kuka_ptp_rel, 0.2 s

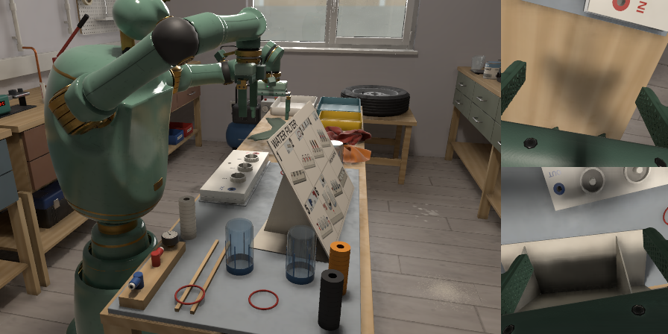R joints 133 11 -96 91 -95 110 -137, 442 3 280, 0 0 -100, 0 100 0, 110. L joints 86 69 -58 116 146 -139 9, 437 351 173, 0 0 -100, -100 0 0, 110. Torso joints 253. Base. Camera 708 -1091 539, -22 91 -36, 97 23 0

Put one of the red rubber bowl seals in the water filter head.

R: PTP_REL {A1 -0.01, A2 -0.08, A3 -0.02, A4 -0.10, A5 0.00, A6 0.01, A7 -0.04}
L: PTP_REL {A1 -0.07, A2 0.02, A3 0.04, A4 -0.06, A5 -0.05, A6 0.03, A7 -0.11}
SET_base({forward 0.0, left -0.1, turn_left -0.05})
